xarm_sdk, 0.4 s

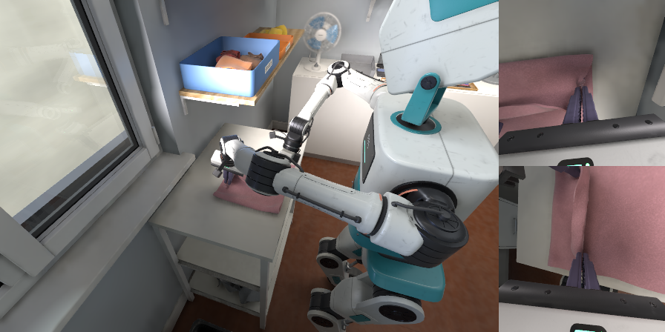R 403 -111 816, 19 40 -90, -4 -91 -42, 3. L 600 -76 819, 22 -24 -94, 97 4 22, 5. Base. Camera 254 578 1545, 27 -70 -66, -94 -34 -2
right.set_servo_cartesian([402.5, -110.7, 816.3, -155.0, -8.9, -6.9])
right.set_gripper_position(22)
left.set_servo_cartesian([600.2, -75.7, 818.8, 166.8, 14.3, 89.0])
left.set_gripper_position(32)
base.move(0.0, 0.0, 0.0)

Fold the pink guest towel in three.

right.set_servo_cartesian([402.1, -107.5, 817.7, -153.6, -15.5, 7.8])
right.set_gripper_position(10)
left.set_servo_cartesian([600.0, -75.9, 818.3, 166.8, 14.3, 89.1])
left.set_gripper_position(28)
